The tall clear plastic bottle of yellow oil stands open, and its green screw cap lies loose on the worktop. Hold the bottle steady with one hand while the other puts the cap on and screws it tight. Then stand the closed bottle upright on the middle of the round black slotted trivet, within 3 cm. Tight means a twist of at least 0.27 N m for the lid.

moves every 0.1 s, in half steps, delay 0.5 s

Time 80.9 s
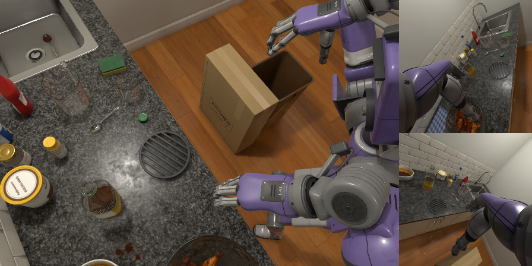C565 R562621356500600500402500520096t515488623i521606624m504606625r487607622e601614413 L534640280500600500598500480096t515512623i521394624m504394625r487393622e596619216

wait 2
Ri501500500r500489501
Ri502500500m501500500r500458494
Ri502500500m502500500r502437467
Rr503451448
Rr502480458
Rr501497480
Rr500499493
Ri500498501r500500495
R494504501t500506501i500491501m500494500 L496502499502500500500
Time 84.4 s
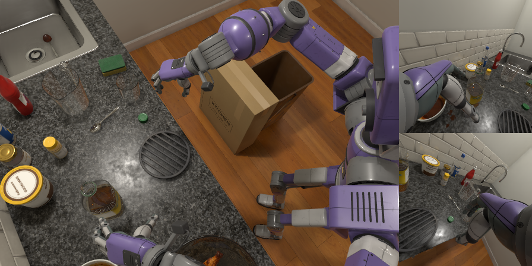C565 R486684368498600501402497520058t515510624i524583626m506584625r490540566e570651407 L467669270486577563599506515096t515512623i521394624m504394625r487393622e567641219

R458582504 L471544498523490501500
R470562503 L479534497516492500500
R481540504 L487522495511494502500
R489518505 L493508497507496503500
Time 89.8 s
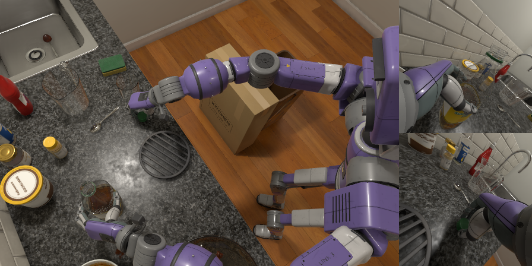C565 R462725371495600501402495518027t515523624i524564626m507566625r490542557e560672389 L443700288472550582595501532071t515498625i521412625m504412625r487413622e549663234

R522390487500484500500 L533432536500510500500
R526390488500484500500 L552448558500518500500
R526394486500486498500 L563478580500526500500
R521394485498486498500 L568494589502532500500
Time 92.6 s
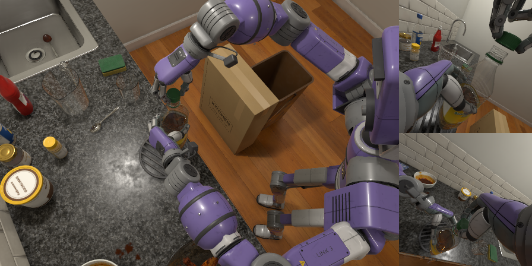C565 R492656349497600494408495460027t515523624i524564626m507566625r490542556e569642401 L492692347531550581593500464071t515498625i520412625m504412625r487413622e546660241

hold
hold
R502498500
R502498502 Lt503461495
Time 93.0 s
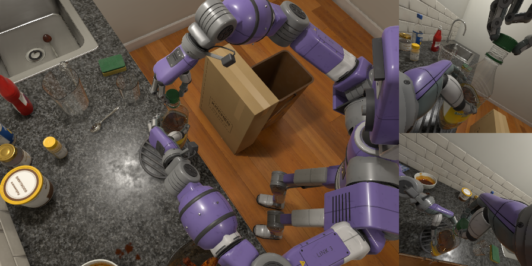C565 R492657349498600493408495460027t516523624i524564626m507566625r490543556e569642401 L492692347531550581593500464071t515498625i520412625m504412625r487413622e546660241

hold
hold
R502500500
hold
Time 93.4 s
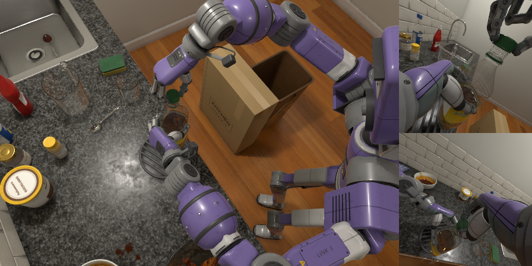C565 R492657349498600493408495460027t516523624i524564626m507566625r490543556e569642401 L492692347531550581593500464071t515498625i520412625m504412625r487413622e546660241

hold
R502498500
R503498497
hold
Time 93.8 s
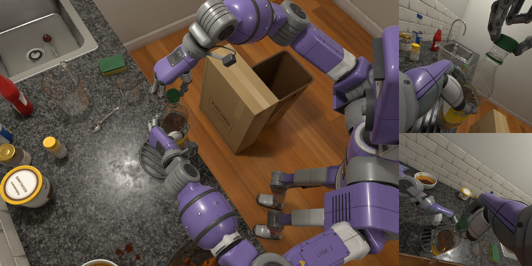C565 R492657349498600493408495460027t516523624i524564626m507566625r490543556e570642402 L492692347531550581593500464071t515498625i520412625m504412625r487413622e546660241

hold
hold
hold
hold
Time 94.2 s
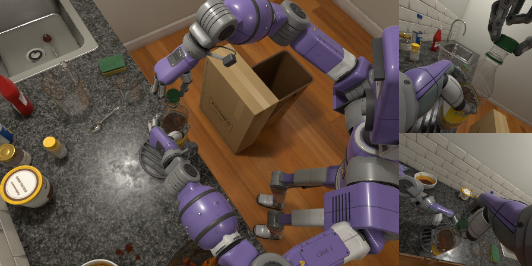C565 R492656349498600493408495460027t516523624i524564626m507566625r490543556e570642402 L492692347531550581593500464071t515498625i520412625m504412625r487413622e546660241

hold
R500500502
Lt502462495r501506500
R500502500
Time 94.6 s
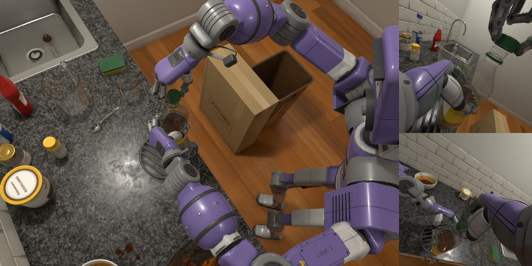C565 R493656349498600493408495460027t516523624i524564626m507566625r490543556e570642402 L492692347531550581593500464071t515498625i520412625m504412625r487413622e546660241

R500506500
R500508500
R502508500
R502508500
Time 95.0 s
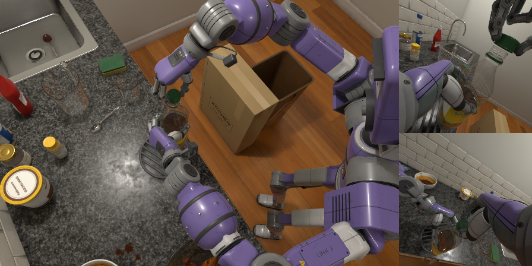C565 R493656349498600493408495460027t516523624i524564626m507566625r490543556e570642402 L492692347531550581593500464071t515498625i520412625m504412625r487413622e546660241

hold
hold
R500502500
Lt506461495m500512499
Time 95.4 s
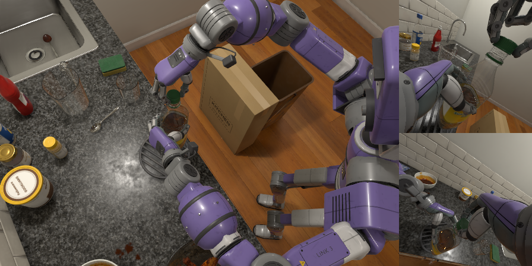C565 R492658349498600493408495460027t516523624i524564626m507566625r490543556e570643402 L492692347531550581593500464071t514498625i520412625m504412625r487413622e546660241

hold
hold
R500496500
R502492500
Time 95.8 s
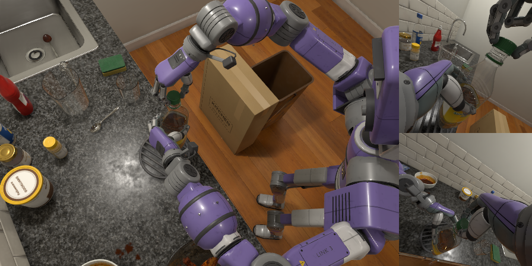C565 R493658349498600493408495460027t516523624i524564626m507566625r490543556e570643403 L492692347531550581593500464071t513498625i520412625m504412625r487412622e546660242

R502492500
R504494499
hold
hold
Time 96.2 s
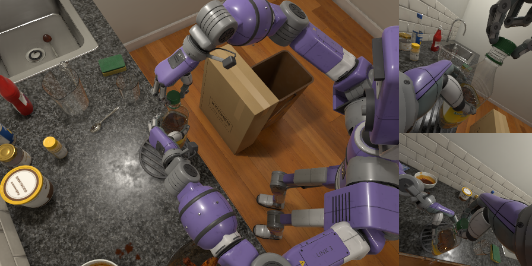C565 R492658349498600493408495460027t516523624i524564626m507566625r490543556e570643402 L492692347531550581593500464071t513498625i520412625m503412625r487413622e546660241

R500498500
hold
hold
hold
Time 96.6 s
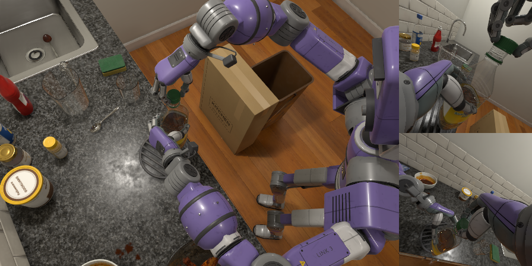C565 R493657349498600493408495460027t516523625i524564626m507566625r490543556e570643402 L492692347531550581593500464070t515498625i520412625m503412626r487413622e546660241

hold
R500500500
R500502500
hold
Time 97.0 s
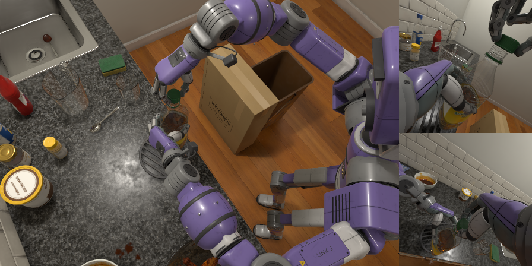C565 R493657349498600493408495460027t516523625i524564626m507566625r490543556e570642402 L492692347531550581593500464070t515498625i520412625m503412626r487413622e546660241

R500500500
hold
hold
hold
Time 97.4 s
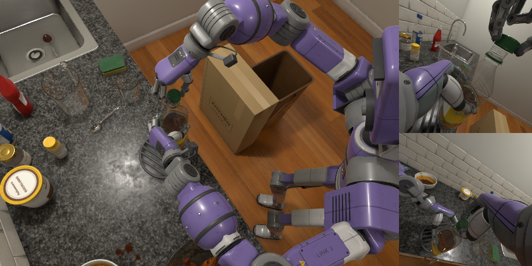C565 R493657349498600493408495460027t516523625i524564626m507566625r490543556e570643402 L492692347531550581593500464070t515498625i520412625m503412626r487413622e546660241

R500500498
R498500498 Lt502462495i501523498
hold
hold
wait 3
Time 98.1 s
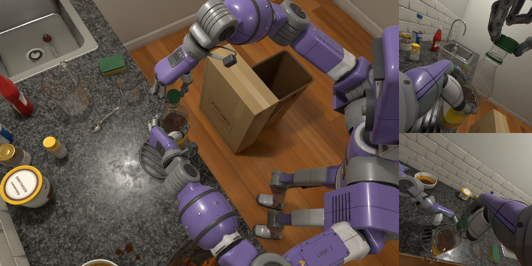C565 R492657349498600493408495460027t516523625i524564626m507566625r490543556e569643401 L492692347531550581593500464070t515498625i520412625m503412626r487413622e546660241

R504500501
hold
R504500499
hold
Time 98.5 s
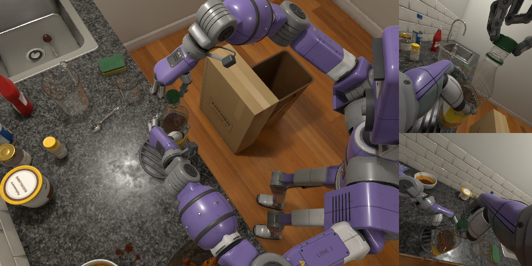C565 R492657349498600493408495460027t516523625i524564626m507566625r490543556e569643401 L492692347531550581593500464071t514498625i521413625m503413626r487413622e546660241

Rm499483493 Lt504461495
hold
hold
hold
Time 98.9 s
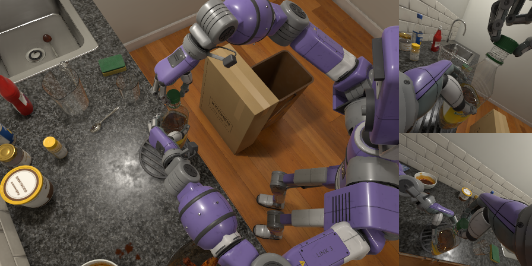C565 R493657349498600493408495460027t516523625i524564626m507566625r490543556e570643402 L492692347531550581593500464071t514498625i521413625m503413626r487413622e546660241

R500500500
R500502500
R500504500
R502504500
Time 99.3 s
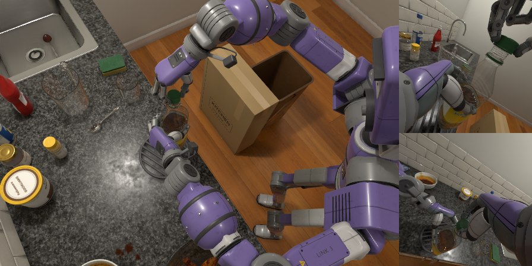C565 R493657349498600493408495460027t516523624i524564626m507566625r490543556e570643402 L492692347531550581593500464071t514498625i521413625m503413626r487413622e546660241

hold
R502502500
R500504500
hold
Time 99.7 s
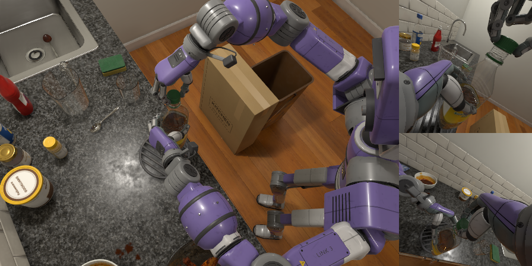C565 R493657349498600493408495460027t516523624i524564626m507566625r490543556e570643402 L492692347531550581593500464071t514498625i521413625m503413626r487413622e546660241

Lt505461495r500506499
hold
hold
R502504500
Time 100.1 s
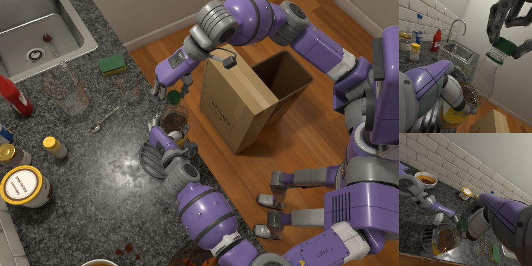C565 R493658348498600493408495460027t516523624i524564626m507566625r490543556e570643402 L492692347531550581593500464071t514498625i521413625m503413626r487413622e546660241

R502508500
R500510502
R500508502500504500500
R500504502500522500500
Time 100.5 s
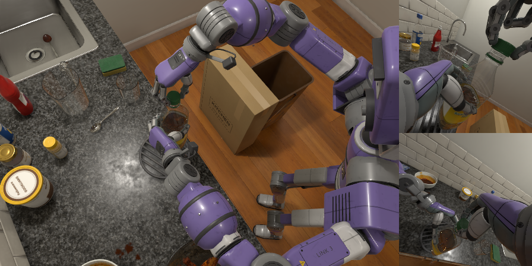C565 R493658349498600493408495460027t516523624i524564626m507566625r490543556e570643402 L492692347531550581593500464070t515498625i521413625m503413626r487413621e546660241

R500502500500544500500
R502500498500570500500
R502502498500590500500
R500502500500596500500
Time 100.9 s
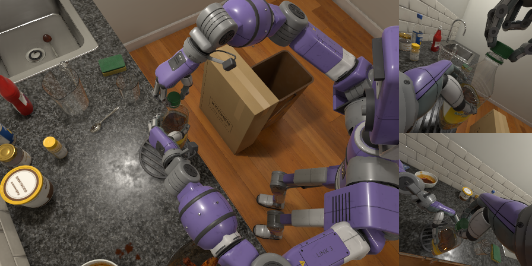C565 R493660349498600493408495461027t516523624i524564626m507566625r490543556e570644403 L492692347531550581593500464070t515498625i521413625m503413626r487413621e546660241

R498502502502598500500
R500500502502600500500
R502500500502598500500
R503500497502582502500
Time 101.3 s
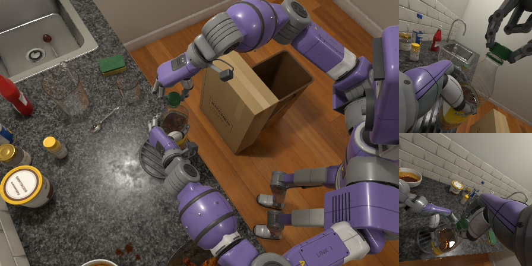C565 R493660349496600494400496500027t516523624i524564626m507567625r490543556e570639400 L492692347531550581593500464070t515498625i521413625m503413626r487413621e546660241

R503502497502560502500
R504502501502534500500
hold
R502500500
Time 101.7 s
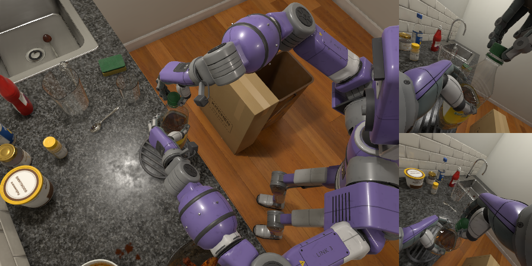C565 R492660350493600499431496572027t516523624i524564626m507567625r490543556e567633382 L492692347531550581593500464070t515498625i521413625m503413626r487413621e546660242

hold
Rt503529491i497485495m499487496
Rt501510498i499495499m500495499
Rt500499500i500501500m500501500
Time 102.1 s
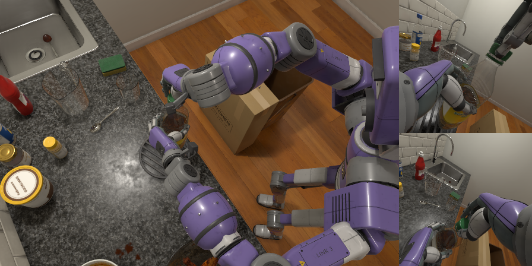C565 R493660350493600502454495589027t516523624i524564626m507567625r490543556e565633371 L492692347531550581593500464070t514498625i521413625m503413626r487413621e546660241

Rt500499500i500501500
Rt500499500i500501500m500502500
Rt500498500i500502500m500502500
Rt500496499i500507499m500505499r500499502
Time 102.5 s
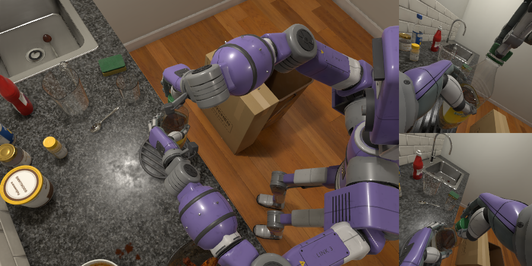C565 R493660349493600502454495589028t516523624i524565626m507567626r490543556e565633371 L492692347531550581593501464070t514498625i521413625m503413626r487413621e546660241

Rt500492500i500513499m500510500r500499505
Rt500495500i499511499m500509500r500499505
Ri499505500m499505500r500499505
Rr500499505
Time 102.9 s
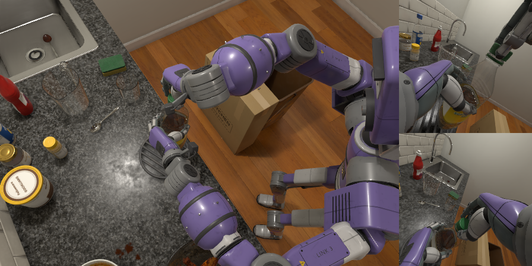C565 R493660349493600502454495589033t515520625i525567626m507569626r490543556e565633371 L492692347531550581593501464070t514498625i521413625m503413626r487413621e546660241

Rt500501500r500499504
R500500500500496500500r500499503
R500498500500478500500
R500496500500456498500
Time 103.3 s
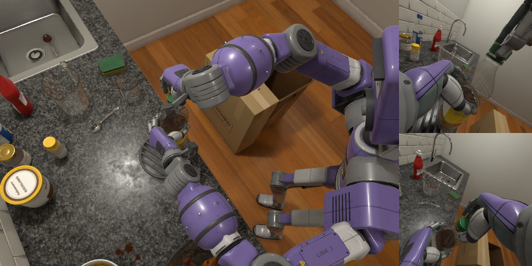C565 R493661349493600502454495589050t515514624i524579625m507579626r490542560e565633371 L492692347531550581593500464070t515498625i521413625m503413626r487413621e546660241

R500496500499430496500
R502498498499412496500
R502500500499404496500 Li499522498m502511499r501506500
R502500500501400496500
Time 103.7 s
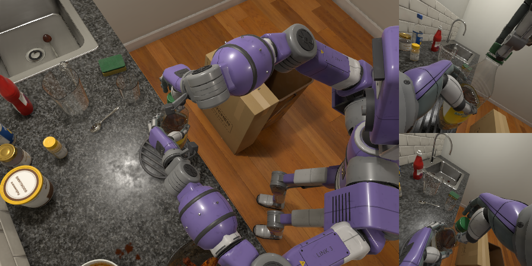C565 R493661349493600502448495585049t515515624i524579625m506579625r490540566e566633374 L492692347531550581593500464070t515498625i521413625m503413626r487413621e546660242

R500500500501402496500
R500498500501402496500
R500498502502418498500
R498500500500440500500
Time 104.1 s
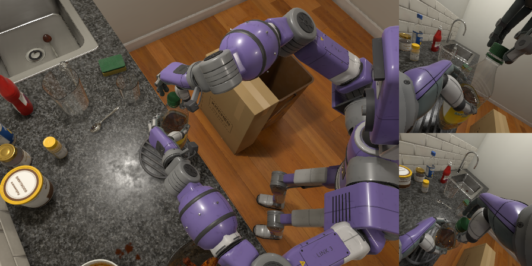C565 R493660349496600499413497549049t515515624i524579625m506579625r490540566e569635391 L492692347531550581593500464070t515498625i521413625m503413626r487413621e546660241

R498500500500468500500
R500500500 Lt502461495
hold
hold
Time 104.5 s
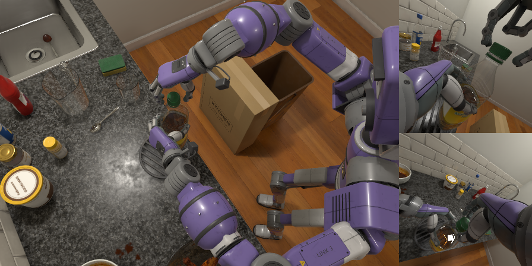C565 R493660349500600499402500479049t515515624i524579625m506579625r490540566e570641400 L492692347531550581593500464070t515498625i520413625m504413626r487414621e546660241

R500500500500500500500t500503500i500497500m500497500
Rt500508500i500492500m500491500
Rt500512500i500488500m500488500
Rt500511500i500488500m500488500
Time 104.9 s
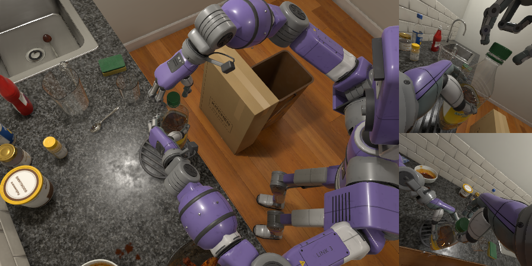C565 R493660349500600500408500460049t515515624i524579625m506579625r490540566e569642401 L492692347531550581593500464070t515498625i520413625m504413626r487414621e546660241

Rt500499500i500499500m500500499
Rt501512496i499496498m500496497r500500499
Rt502527491i498490496m500490495r500500497
Rt503535487i498484495m500485494
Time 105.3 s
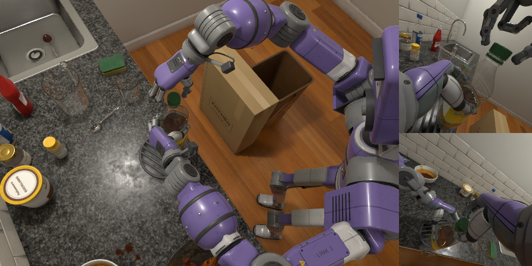C565 R493660349500600500408500460038t515520624i524573626m506573626r490540566e569642400 L492692347531550581593500464070t515498625i520413625m504413626r487413621e546660241

Rt503532488r500500497
Rt503534488i498481495m499483494r500500497
R502498500500504500500
R502500500500520500500t503534487r500500497
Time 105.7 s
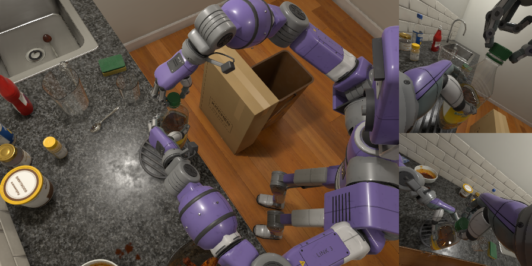C565 R493660349500600500408500460030t516524624i524569625m506569624r490540565e569642400 L492692347531550581593500464070t515498625i520413625m504413626r487413621e546660241

R502500500500542500500
R500500500500566500500t503527491i498486496m500486495r500501497
R500498500500584500500t503524492i498488496m500488496
R502500500500592500500t503526492i498487496m500487496r500501498
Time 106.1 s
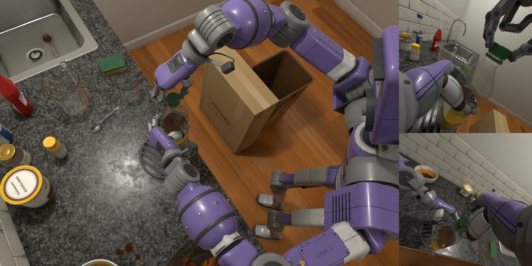C565 R493660349500600500408500460028t516525624i524568625m506568625r490540561e569642400 L492692347531550581593500464070t515498625i520413625m504413626r487413621e546660241

R502500500500592500500t503529490i497485496m500485495r500501499
R502500500500594500500t504533488i497483495m500484494
R502498500502590500500t504534486i497483494m500483493r500501499
R502498500502576500500i498482494
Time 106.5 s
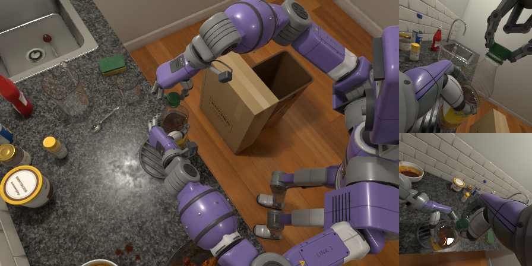C565 R493660349500600500400500497028t515525624i524568625m505569625r490541558e569637397 L492692347531550581593500464070t515498625i520413625m504413626r487413621e546660242

R502498500502556500500
R502500500500532500500t504531489i498484495m499484494
Rt504528491i498486496m499486495
Rt503524493i498488497m500488496
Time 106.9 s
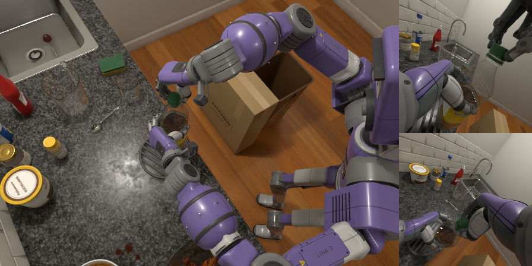C565 R493660350500600499421500561028t515525624i524568625m506569625r490542556e567633381 L492692347531550581593500464070t514498625i520413625m504413626r487413621e546660242

Lt504462495i500522498m500511498r500506500
Rt502519495i498491497m500491497
Rt500507499i499497499m499497499
Rt499500500i500501500m499500500
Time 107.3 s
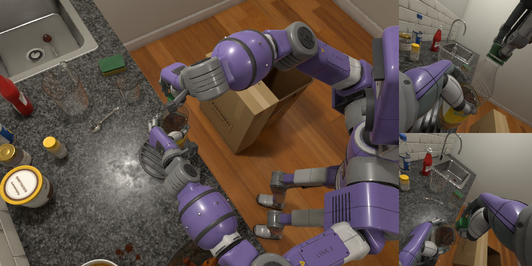C565 R493660349499600499446500584028t515525624i524568625m506569625r490543556e566633371 L492692347531550581593500464070t514498625i520413625m504413626r487413621e546660241

Rt500499500m500501500
Rt500499500i500501500m500502500
Rt501499500i500502500m500502500
Rt500495500i500505500m500505500r500499502
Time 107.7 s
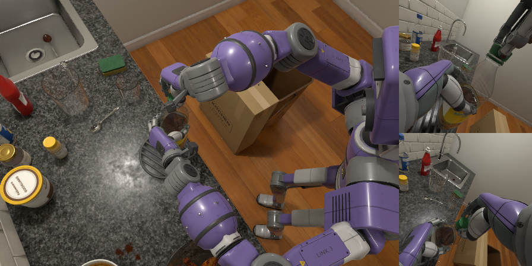C565 R493660349500600500446500584029t515524624i524568625m506569625r490543556e566633371 L492692347531550581593500464071t514498625i520413625m504413625r487413622e546660241

Rt500491500i500509500m500509500r500499505
Rt500493500i500507500m501506500r500499506
Rt500497500i499504500r500499506
Rr500499505
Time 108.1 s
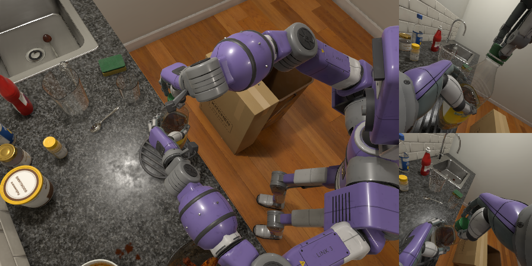C565 R493660349500600500446500584034t515522624i524570626m505571625r490543556e566633371 L492692347531550581593500464071t514498624i520413625m504413625r487413622e546660241

Rr500499504
R500500500500496500500
R500498500500480500500
R500498500500458500500
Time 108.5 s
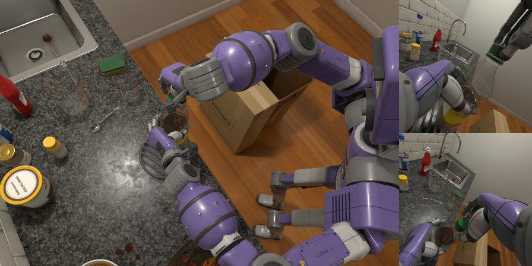C565 R493660349500600500446500584049t515514624i524579626m506579625r490541561e566633371 L492692347531550581593500464070t515498624i520413625m504413625r487413622e546660241

R500498500500436500500
R500500502500420500500
R500500500500412500500
R500500500498408500500
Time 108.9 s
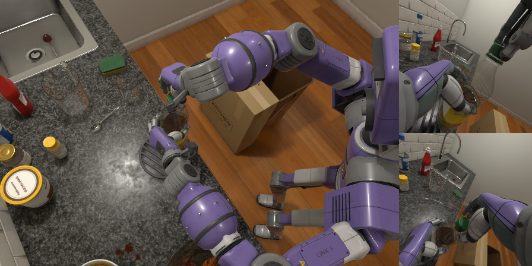C565 R493660349500600500444500583049t515514624i523579626m506579625r490540566e566633374 L492692347531550581593500464070t515498624i520413625m504413625r487413622e546660242

R500500498498410498500
R500500498498412500500
R498500498498426500500
R498500502500446500500
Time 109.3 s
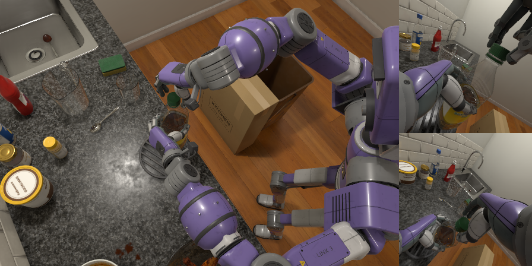C565 R493660349500600500411500545049t515514624i523579626m506579625r490540566e568634390 L492692347531550581593500464070t515498624i520413625m504413625r487413622e546660241

R500500500500472500500
hold
hold
hold
